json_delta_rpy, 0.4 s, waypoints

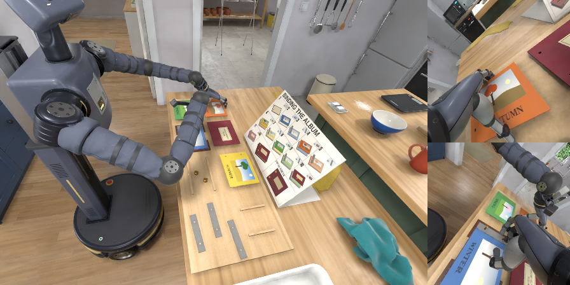R 472 31 78, -7 -2 -100, 2 100 -3, 20, tips 17 22 106, 17 72 108, 6 44 74, -10 42 64, -22 41 58. L 635 225 10, 0 0 -100, -100 -1 0, 96, tips 15 30 112, 21 -124 112, 4 -125 111, -13 -122 112, -29 -117 92. Base. Camera 369 -740 725, 21 68 -71, 97 -22 7

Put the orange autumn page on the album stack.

{"right": {"position": {"x": 4.4, "y": -111.5, "z": -2.1}, "rotation": {"roll": -0.7, "pitch": -0.7, "yaw": -18.6}, "thumb": {"thumb_x": -0.3, "thumb_y": -0.2, "thumb_z": 0.4}, "index": {"index_x": 0.0, "index_y": -0.2, "index_z": -0.1}, "middle": {"middle_x": 0.0, "middle_y": 0.0, "middle_z": 0.1}, "ring": {"ring_x": 0.0, "ring_y": -1.2, "ring_z": 1.5}, "little": {"little_x": 0.9, "little_y": -1.8, "little_z": 1.6}}, "left": {"position": {"x": -0.3, "y": -0.8, "z": 1.8}, "rotation": {"roll": 0.1, "pitch": -0.1, "yaw": 0.0}, "thumb": {"thumb_x": 0.3, "thumb_y": -2.9, "thumb_z": 2.0}, "index": {"index_x": 0.0, "index_y": 1.7, "index_z": 0.9}, "middle": {"middle_x": 0.0, "middle_y": 1.0, "middle_z": 1.0}, "ring": {"ring_x": -0.1, "ring_y": 2.0, "ring_z": 1.4}, "little": {"little_x": -0.3, "little_y": -0.7, "little_z": -0.7}}}
